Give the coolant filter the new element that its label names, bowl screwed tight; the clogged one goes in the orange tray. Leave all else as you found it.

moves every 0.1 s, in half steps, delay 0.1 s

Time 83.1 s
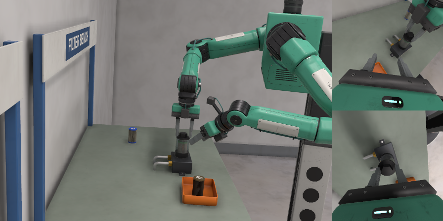C514 R526626653500600500600500495043e542548742 L536617613445564553569500572062e655583554

R504498503500396500500
R502498502500396500500
R504498501500394500500
R504498501500396500500
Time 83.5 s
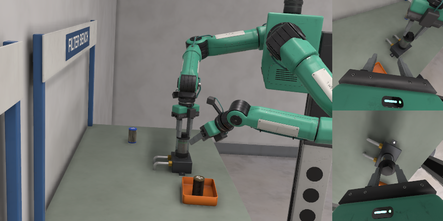C514 R526626653500600500573500568043e541544741 L536617613445564553569500572062e655583554

R502498502500396500500
R502498502500396500500
R504498503500396500500
R504498501500394500500
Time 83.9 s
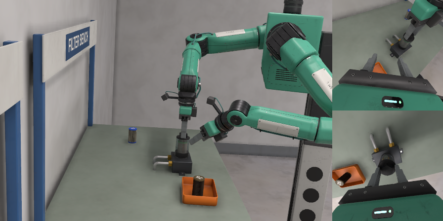C514 R526626653500600500502500600043e541541740 L536617613445564553569500572062e655583554

R502498500500410500500
R502500502500432500500
R502502502500458500500
R502500502500484500500
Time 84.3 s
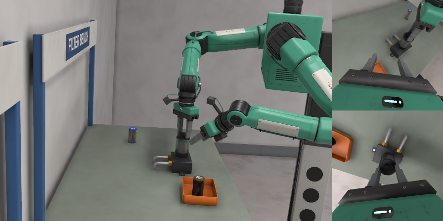C514 R526626653500600500438500579043e540538739 L536617613445564553569500572062e655583554

hold
R502498502500500500460
R504498501500500500460
R504498501500500500463
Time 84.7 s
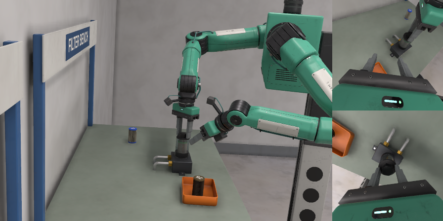C514 R526626653500600500432500574037e540538739 L536617613445564553569500572062e655583554

hold
hold
R504498501500514500500
R504498501500536500500
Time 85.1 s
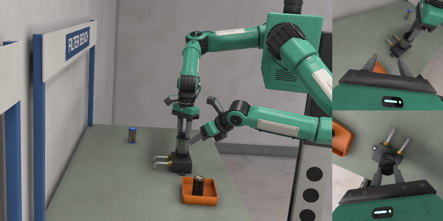C514 R526626653500600500436500577033e540538739 L536617613445564553569500572062e655583554

R504498501500564500500
R502498500500588500500
R502498502500600500500
R502498502500606502500
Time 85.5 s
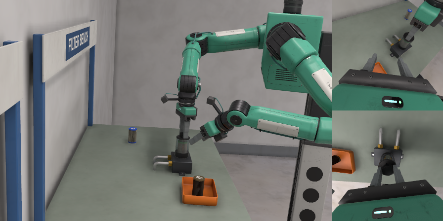C514 R526626653500600500482500598033e541540739 L536617613445564553569500572062e655583554

R502498502500606500500
R502498502500604500500
R502498502500604500500
R503498505500604500500e505522507
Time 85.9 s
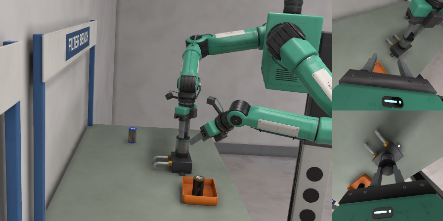C514 R526626653500600500559500581033e541543740 L536617613445564553569500572062e655583554

R503498505500604500500
R503498505500604500500
R503498505500604500500
R505498505500606500500
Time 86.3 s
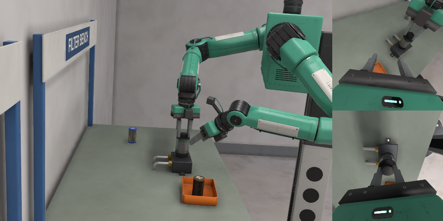C514 R526627653500600500599500514033e542547741 L536617613445564553569500572062e655583554

R505498505500604500500
R505498505500604500500
R505498505500604500500
R506498503500606500500
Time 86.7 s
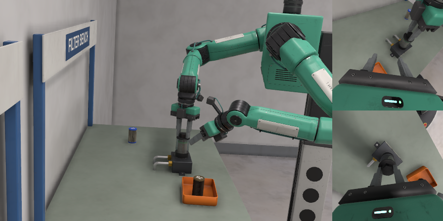C514 R525627653500600500579500438033e543551742 L536617613445564553569500572062e655583554

R508498503500606500500
R508498503500604500500
R508498501500604500500
R508498501500604500500
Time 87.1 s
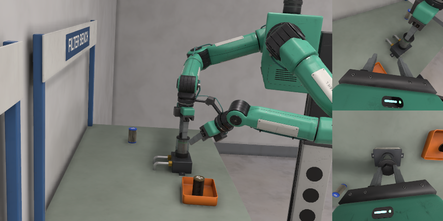C514 R525627653500600500499500400033e546558743 L536617613445564553569500572062e655583554

R508496501500604500500
R508496499498604500500
R508496499498604500500
R506496499498604500500
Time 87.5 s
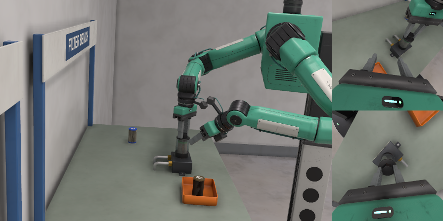C514 R525627654500600500427500432033e549564743 L536617613445564553569500572062e655583554

R506496499498590500500
R506496497498568500500
R506496497498542500500
hold
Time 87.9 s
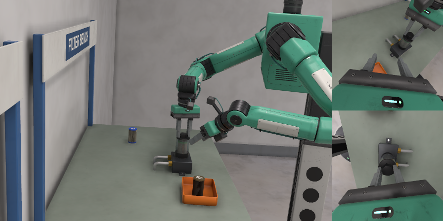C514 R526627654500600501402500478033e551569743 L536617613445564553569500572062e655583554

hold
R502498500500500500500
hold
hold
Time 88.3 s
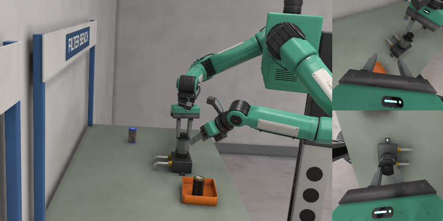C514 R526627654500600501402500480033e551569743 L536617613445564553569500572062e655583554

hold
hold
R502498502500500500500
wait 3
R502498500500500500510
hold
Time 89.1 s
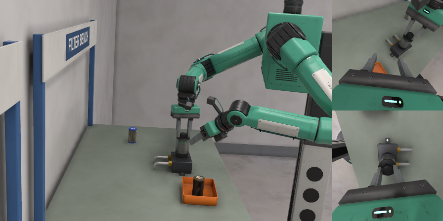C514 R526627654500600501402500480033e551569743 L536617613445564553569500572062e655583554

hold
hold
R504498503500492500500
R504494499498472502500
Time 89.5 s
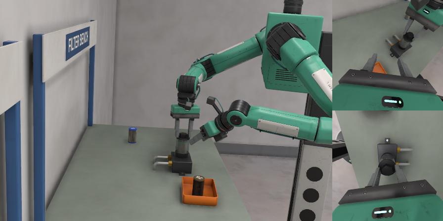C514 R526627654500600501403501477043e551569743 L536617613445564553569500572062e655583554

R504492499498448502500
R504496501500422500500
R504498501500404500500
R504498501500396500500
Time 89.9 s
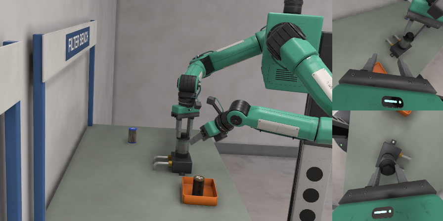C514 R526626653500600500429500430043e548564743 L536617613445564553569500572062e655583554

R502498502500394500500
R502498502500396500500
R502498502500396500500
R504498503500396500500
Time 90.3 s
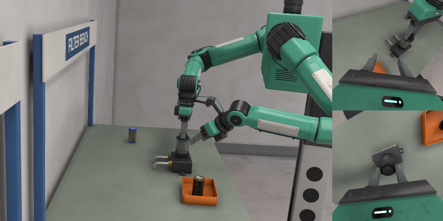C514 R526626653500600500502500400043e546557743 L536617613445564553569500572062e655583554

R504498503500396500500
R502498500500396500500
R502498502500396500500
R502498502498396500500
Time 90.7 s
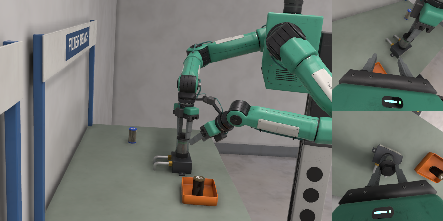C514 R526626653500600500573500432043e544552742 L536617613445564553569500572062e655583554

R504498501500396500500
R502498500500396502500
R502498502500394500500
R502498502500394500500
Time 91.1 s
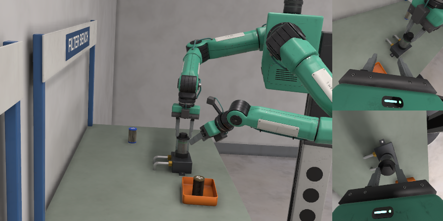C514 R526626653500600500600500496043e543548741 L536617613445564553569500572062e655583554

R504498503500396500500
R504498503500396500500
R502498502500396500500
R502498500500396500500
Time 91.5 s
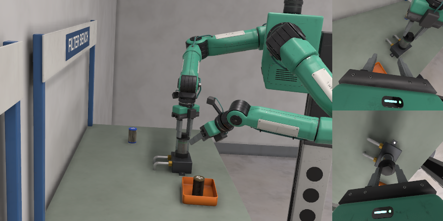C514 R526626653499600500572500570043e541544741 L536617613445564553569500572062e655583554

R502498500500396500500
R502498502500396500500
R504498503500396500500
R504498501500396500500
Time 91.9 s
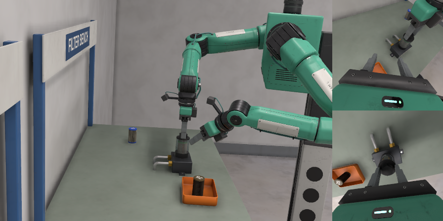C514 R526626653500600499489500599043e541540740 L536617613445564553569500572062e655583554

R502498500500404500500
R502500502500422500500
R502502502500446500500
R504500503500474500500
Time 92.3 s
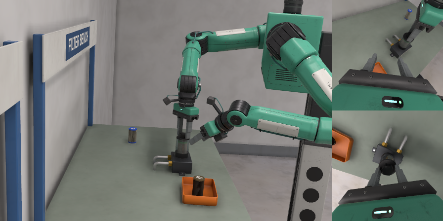C514 R526627653500600499435500576043e540539739 L536617613445564553569500572062e655583554

hold
hold
R502498500500500500460
R502498500500500500460
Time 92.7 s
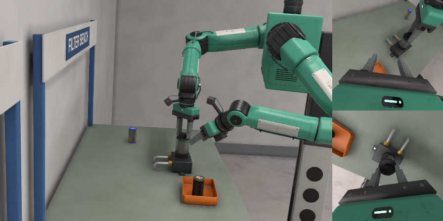C514 R526627653500600499433500574043e540538739 L536617613445564553569500572062e655583554

R502498502500500500461
hold
R504498501500508500500
R504498501500528500500
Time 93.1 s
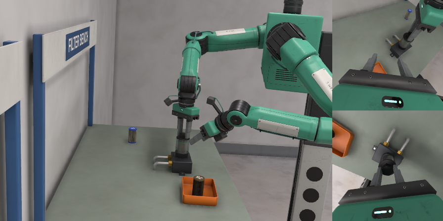C514 R526627653500600500435500576033e540539739 L536617613445564553569500572062e655583554

R504498501500550500500
R502498500500578500500
R502498500500598500500
R502498502500602500500e503520505
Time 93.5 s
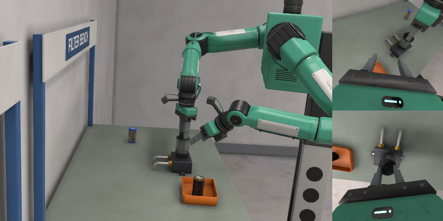C514 R526627653500600500485500599033e541540739 L536617613445564553569500572062e655583554

R502498502500604500500
R502498502500606500500
R502498502500604500500
R504498503500604500500
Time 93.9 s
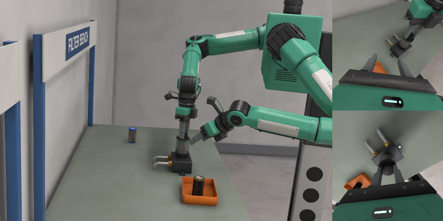C514 R526627653500600500552500585033e541543740 L536617613445564553569500572062e655583553

R503498505500606500500
R503498505500606500500
R503498505500604500500
R503498505500604500500
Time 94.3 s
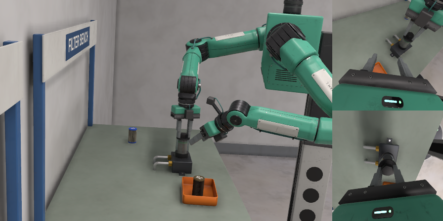C514 R526627653500600500599500511033e542548741 L536617613445564553569500572062e655583554

R505498505500604500500
R505498505500606500500
R505498505500604500500
R506498503500604500500
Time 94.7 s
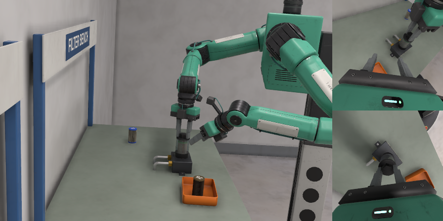C514 R525627653500600500577500436033e544552742 L536617613445564553569500572062e655583554

R508498503500604500500
R508498503500604500500
R508498503498604500500
R508498501498604500500
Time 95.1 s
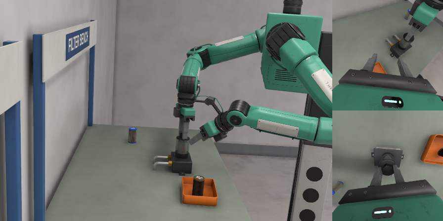C514 R525627653500600500517500401033e545556743 L536617613445564553569500572062e655583554

R508496501500604500500
R508496499498604500500
R508496499498604500500
R508496499498604500500
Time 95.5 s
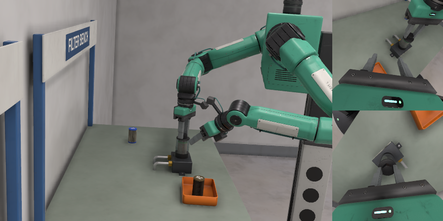C514 R525627654500600500433500426033e548564743 L536617613445564553569500572062e655583554

R506496499498598500500
R506496497498578500500
R506496497498552502500
R506496497498526502500
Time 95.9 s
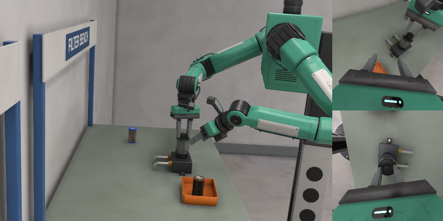C514 R526627654500600500403500476033e551569743 L536617613445564553569500572062e655583554

hold
hold
R504498501500500500500
hold
hold
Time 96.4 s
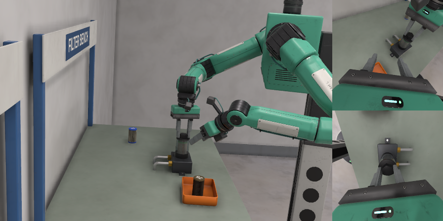C514 R526627654500600500402500480033e551570743 L536617613445564553569500572062e655583553

hold
R502498502500500500500
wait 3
R502498502500500500510
hold
hold
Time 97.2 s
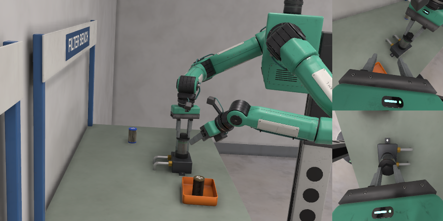C514 R526627654500600500402501481043e551570743 L536617613445564553569500572062e655583553

hold
R504498501500498500500
R504496499500482502500
R505494497498460502500
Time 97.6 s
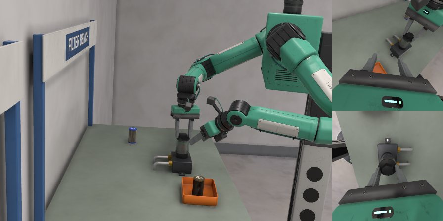C514 R526627654500600500403500475043e551569743 L536617613445564553569500572062e655583553

R505494497500434500500
R504496501500412500500
R504498503500402500500
R502498502500400500500
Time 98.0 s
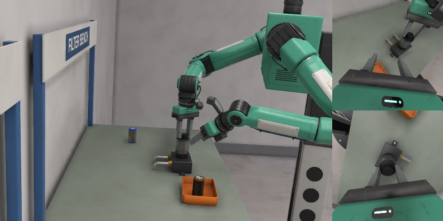C514 R526627653500600500429500430043e549565743 L536617613445564553569500572062e655583553

R502498502500400500500
R502498502500400500500
R504498503500400500500
R502498502500402500500
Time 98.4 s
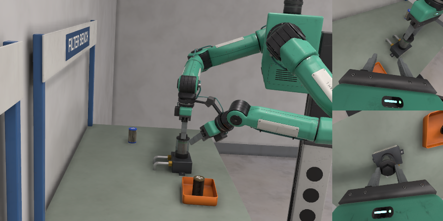C514 R526627653500600500508500400043e545557743 L536617613445564553569500572062e655583553

R502498502500402500500
R502498500498400500500
R504498501498400500500
R504498503500400500500
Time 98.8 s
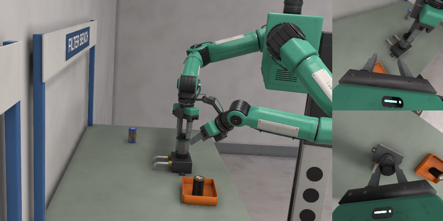C514 R526627653500600500568500427043e544553742 L536617613445564553569500572062e655583553

R504498503500400500500
R502498500500400500500
R502498500500400500500
R502498502500400500500
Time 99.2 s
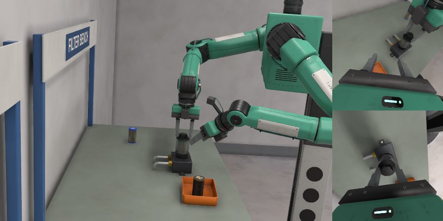C514 R526627653500600500600500505043e542548741 L536617613445564553569500572062e655583553

R501498504500402500500
R502498502500400500500
R502498500500400500500
R504498501500400500500
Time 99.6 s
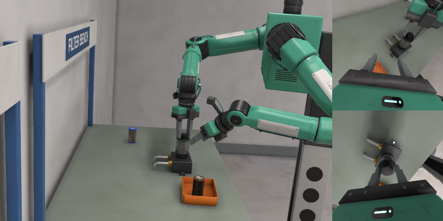C514 R526627653500600500575500566043e542545741 L536617613445564553569500572062e655583553

R504498503500400500500
R502498502500400500500
R502498502500400500500
R504498501500402500500
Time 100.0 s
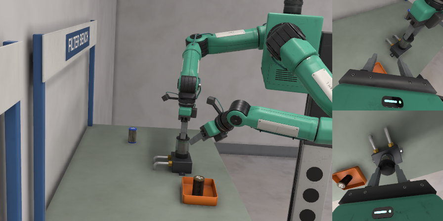C514 R526627653500600500507500600043e541541740 L536617613445564553569500572062e655583553

R504498501500402500500
R502498502500400500500
R502500502500416500500
R502502502500440500500
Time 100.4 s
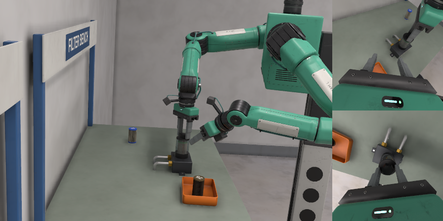C514 R526627653500600500438500578043e540539739 L536617613445564553569500572062e655583553

R502500502500466500500
hold
R504498501500498500500
R504498501500500500460
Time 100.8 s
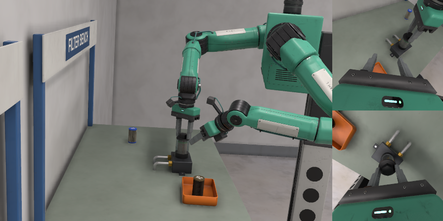C514 R526627653500600500422500563043e540538739 L536617613445564553569500572062e655583553

R502498502500500500460
R502498502500500500461
hold
R504498501500502500500
R504498501500518500500
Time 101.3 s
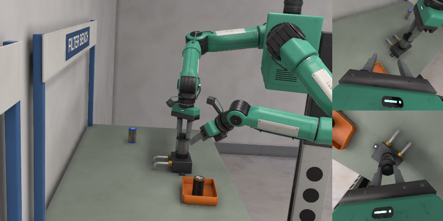C514 R526627653500600500422500563033e540538739 L536617613445564553569500572062e655583553

R504498501500540500500
R504498501500564500500
R502498500500586500500
R502498500500598500500
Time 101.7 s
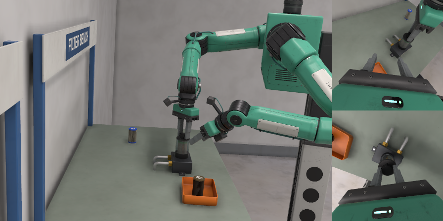C514 R526627653500600500444500583033e540539739 L536617613445564553569500572062e655583553

R502498502500600500500
R502498502500598500500
R502498502500600500500
R502498502500600500500
